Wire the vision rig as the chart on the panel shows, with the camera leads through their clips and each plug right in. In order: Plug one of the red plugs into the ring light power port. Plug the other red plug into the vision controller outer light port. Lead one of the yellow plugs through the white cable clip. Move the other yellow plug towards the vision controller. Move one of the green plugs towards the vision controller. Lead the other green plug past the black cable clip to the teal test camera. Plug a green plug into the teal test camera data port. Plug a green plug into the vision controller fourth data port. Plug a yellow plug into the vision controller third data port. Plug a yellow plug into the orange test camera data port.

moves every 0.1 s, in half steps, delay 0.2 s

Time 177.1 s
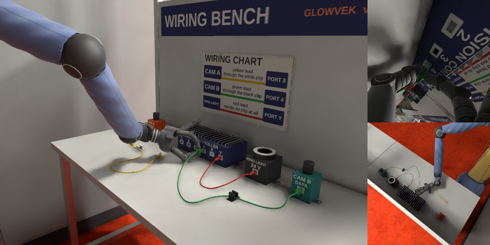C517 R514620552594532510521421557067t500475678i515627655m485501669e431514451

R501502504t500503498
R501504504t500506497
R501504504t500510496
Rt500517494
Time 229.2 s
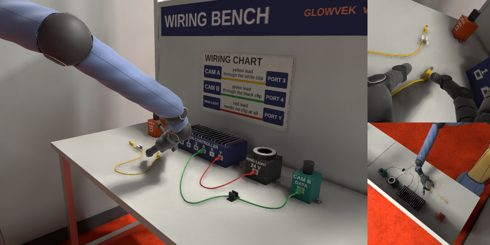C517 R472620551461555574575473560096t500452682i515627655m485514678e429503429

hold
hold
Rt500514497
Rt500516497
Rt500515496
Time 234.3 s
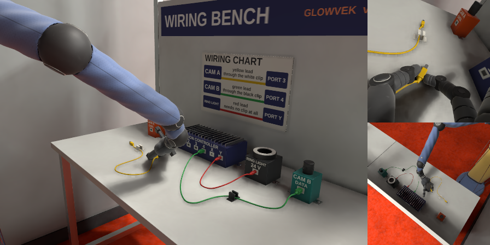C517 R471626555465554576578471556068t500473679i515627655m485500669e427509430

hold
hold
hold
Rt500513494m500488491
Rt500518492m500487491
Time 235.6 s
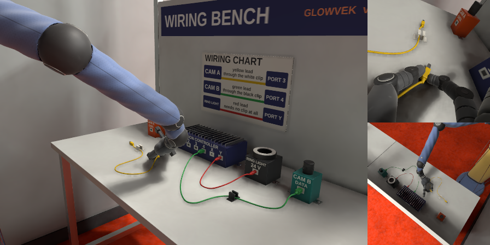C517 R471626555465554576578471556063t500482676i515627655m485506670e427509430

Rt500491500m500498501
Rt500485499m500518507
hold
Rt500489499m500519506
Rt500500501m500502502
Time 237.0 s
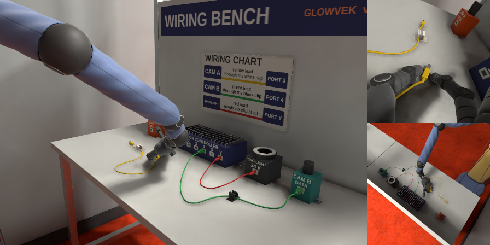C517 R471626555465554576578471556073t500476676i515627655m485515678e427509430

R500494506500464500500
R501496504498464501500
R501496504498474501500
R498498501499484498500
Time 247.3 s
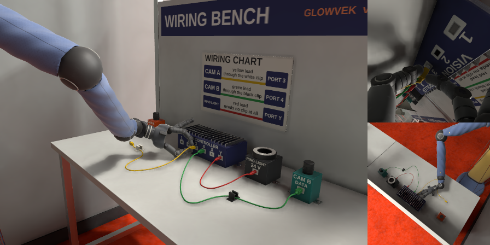C517 R506620562593536508524424561065t500478676i515627655m485504671e427523454

hold
hold
R499506504e499504502
R499510502
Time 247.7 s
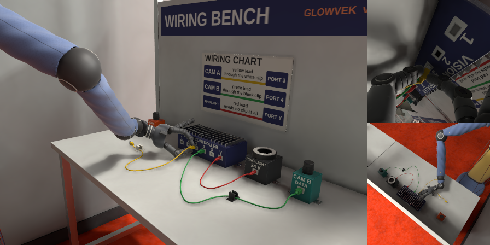C517 R506621562593537508525424561064t500480676i515627655m485505672e427523453

hold
hold
hold
hold
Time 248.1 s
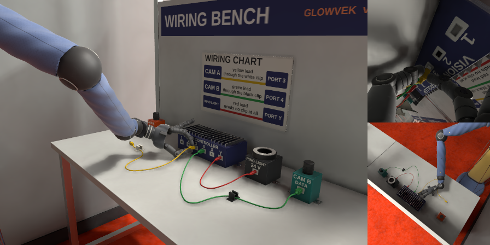C517 R506621562593537508524424561064t500481675i515627655m485507673e427523454

hold
hold
R499504502503494497500
R500504500506488492500
R501504502501486489500
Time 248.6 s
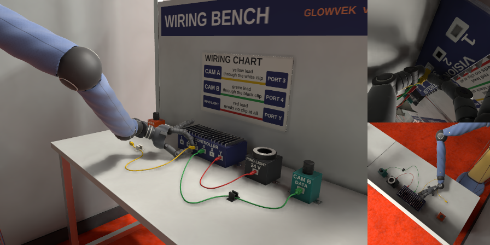C517 R506621562593535510523423560063t500481675i515627655m485507673e427523454

R501502502497490490500
R501500504506496500500
R502496506515502510500
R502496506510506505500
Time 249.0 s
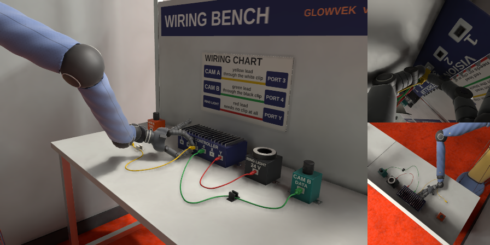C517 R507622561594530516515421560063t500482675i515627655m485507673e428521455

R500498506499504498500
R500498508495502497500
hold
hold
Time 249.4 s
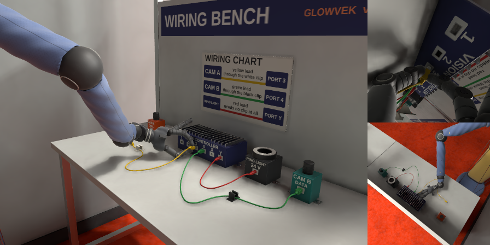C517 R507621562594531514518420557063t500482675i515627655m485507673e428523455

hold
R499500504
R499500502499500502500
R497500503
R496502501499498502500
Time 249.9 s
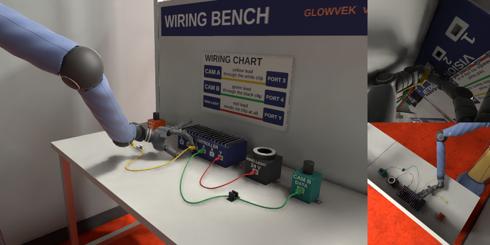C517 R506621562594532513519420558063t500482675i515627655m485507673e428523455

R496502501499498502500
hold
hold
R496502501496494501500
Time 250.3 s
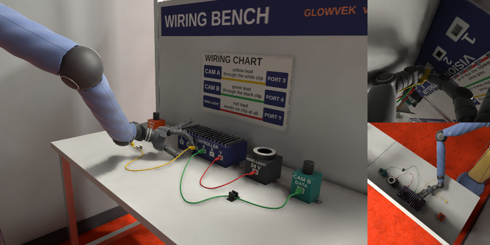C517 R506621562594532513519421558063t500482675i515627655m485507673e428522455

R496502499494492500500
R496502501492504500500e501504512
R497502503494518502500
R495502504497514503500
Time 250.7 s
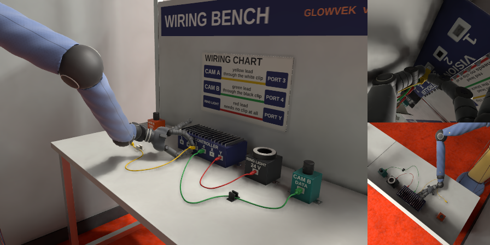C517 R506622561594532513518423561063t500482675i515627655m485508673e428521456

R496502501499502504500
R495502497499496504500
hold
hold
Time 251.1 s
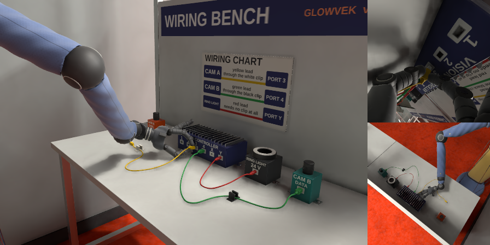C517 R506621562594533508522424561063t500482675i515627655m485508673e428522457

hold
R499504502
hold
R499504502
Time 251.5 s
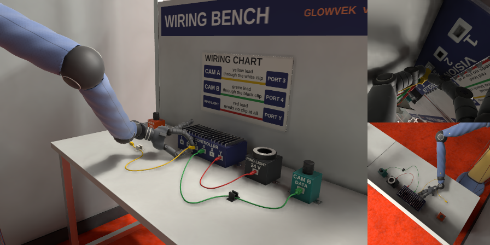C517 R506621562594533508522424561063t500482675i515627655m485508673e428522456

hold
hold
Rt500496500m500499500
Rt500494500
Rt500494500
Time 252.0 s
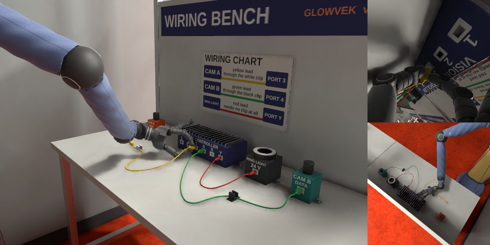C517 R506622562594533508522424561064t500482675i515627655m485508673e428523457

Rm500499500
Rt500502500
R496496499t500507499
hold
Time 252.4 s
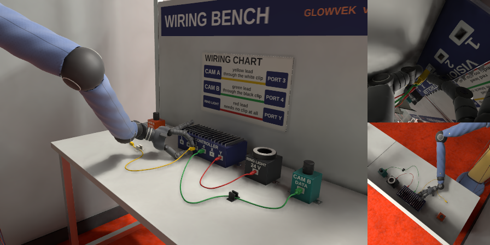C517 R507622562593535508522425562069t500476675i515627655m485508673e428523456

hold
Rt500505499
hold
hold
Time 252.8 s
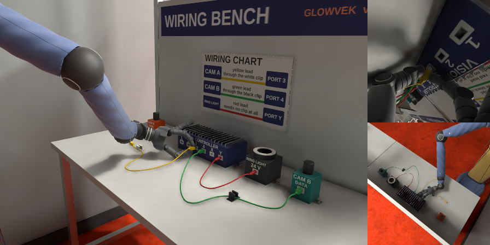C517 R506622562594534508522424562065t500481675i515627655m485510674e428523456

Rm500492501
Rt500502500m500491501
Rt500501500
Rt500501499m500489499
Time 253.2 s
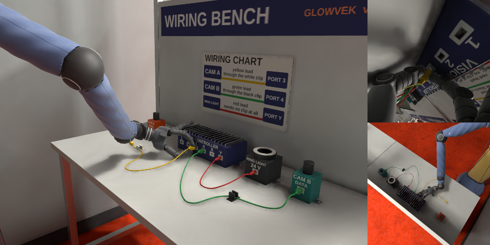C517 R506622562594534508522424562065t500481675i515627655m485509677e428523456

Rt500502498m500488497
Rt500504496m500488494
hold
hold
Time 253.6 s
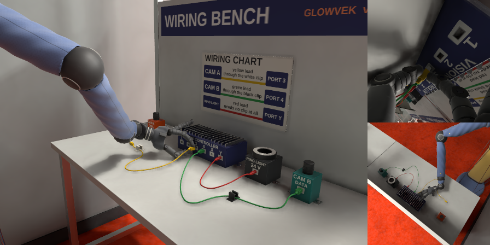C517 R506622562594534508522424562067t500477676i515627655m485505677e428523456

hold
Rt500505500m500503499
Rt500508501m500505499
Rt500511501m500506498
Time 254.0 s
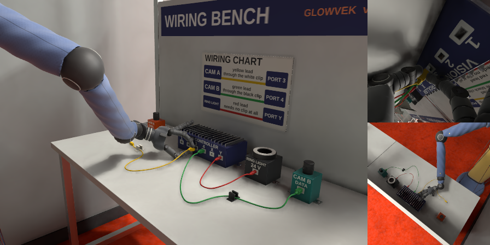C517 R507622562593535508522425562067t500477674i515627655m485505676e428523456

Rt500511500m500502497
Rm500497498
Rt500503497m500490498
hold
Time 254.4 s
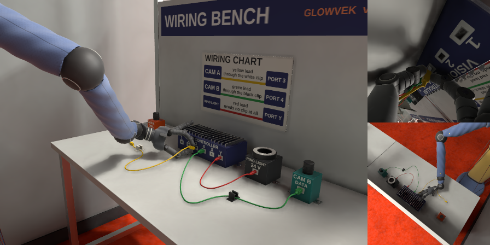C517 R507622562594534508522424562062t500486676i515627655m485513675e428523456

hold
Rt500496499m500494500
Rt500495498m500492499
R495494497t500495497m500490499
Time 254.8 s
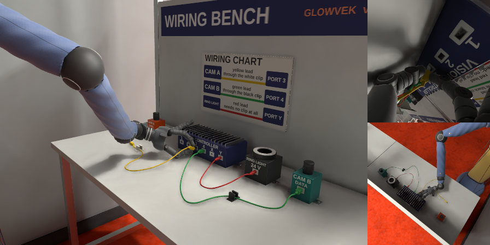C517 R507622562594534508522424562066t500480675i515627655m485508676e428523456

R493492496t500499497m500490498
R485490492502500499500t500504498
R477486486505498503500t500510499m500497497
R472486481513492509500
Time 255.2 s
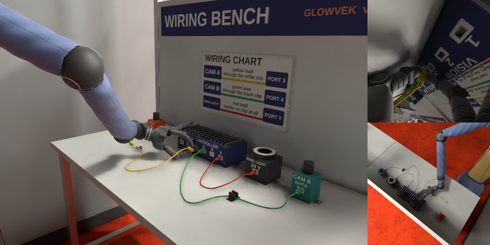C517 R505622561593534509522424561068t500474673i515627655m485502676e428522455

R469488480524486518500e486488408
R468490482537480527500e479482385
R468492484546476537500e474472374
R469494486549474546500e475460380
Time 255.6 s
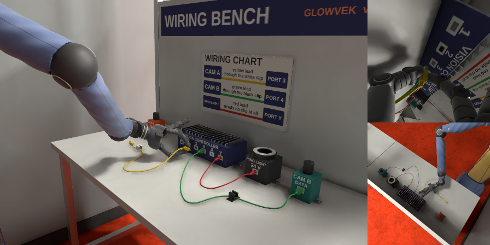C517 R499620558587543523527418550065t500479674i515627655m485506676e425519438

R469494488549472552500e480450397
R467498487545472556500e484450417
R466500485542474559500e488456437
R463504482537476564500e490464453
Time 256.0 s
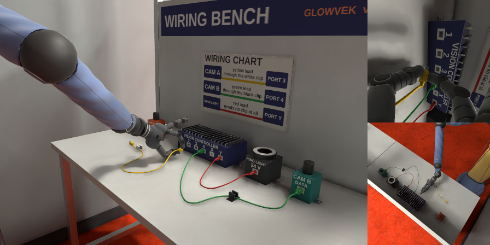C517 R492620556563556554550418527065t500479674i515627655m485506676e421510416

R460506478534476567500e493476469
R460506476530476566500e496488487
R461508480525478566500
R466510483517480558500
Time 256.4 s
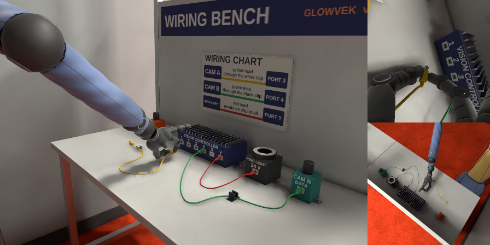C517 R484622553525559576579442519065t500479674i515627655m485506676e419504409

R473512487511484545500
R483512492509488531500
R489514497504494515500
R495510497
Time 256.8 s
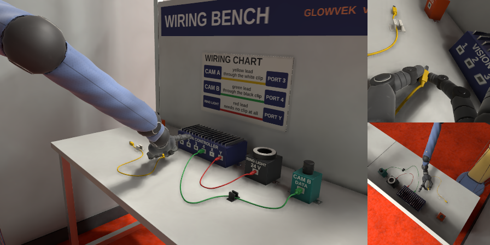C517 R477625550497555584592469524065t500479674i515627655m485506676e420507411

R496508499
R496504501
Rm500500499
Rm500499499
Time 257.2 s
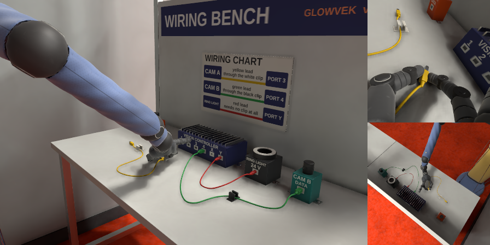C517 R477627550495554584592471525065t500479674i515627655m485507676e420508412

hold
Rm500497499
Rt500492503m500504501
Rt500487505m500510503
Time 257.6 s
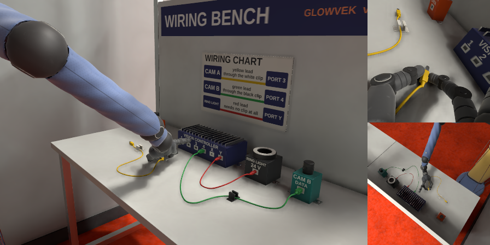C517 R477627550495554584592471525065t500480674i515627655m485508675e420508413

Rt500483505m500515503
Rt500487504m500515503
Rm500502500
Rt500492501m500495499
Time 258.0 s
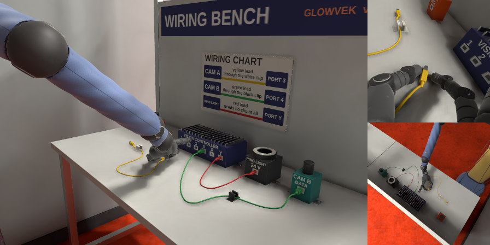C517 R478626550495554584592471525079t500472678i515627655m485521678e420508413

R492504500498500501500t500495500m500492499
Rt500497499
R494504500t500500498m500497499
Rt500503497
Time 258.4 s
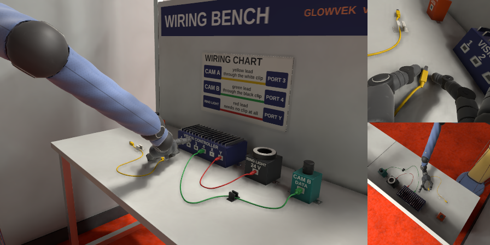C517 R477626550494554584593472525077t500472677i515627655m485515677e420508413

Rt500504498
Rt500505500
Rt500502501
Rt500499502
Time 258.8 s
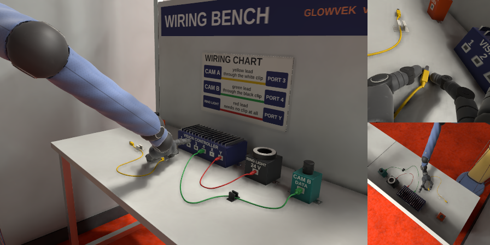C517 R477627550495555584593471525071t500477674i515627655m485514676e420509413

R498496501t500497502m500499501
R498492499t500497502
R496492501t500495502
R496494501
Rt500499500m500501500
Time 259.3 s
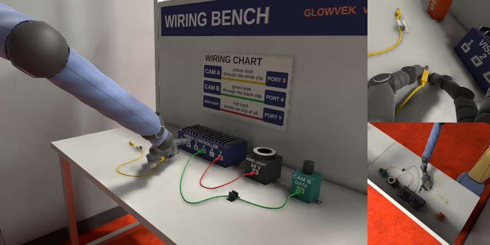C517 R477626549495555583593471525073t500475677i515627655m485513677e420508412

Rt500501499
Rt500496500m500503501
Rt500496500
Rt500497500
Rt500497500
Rt500497500
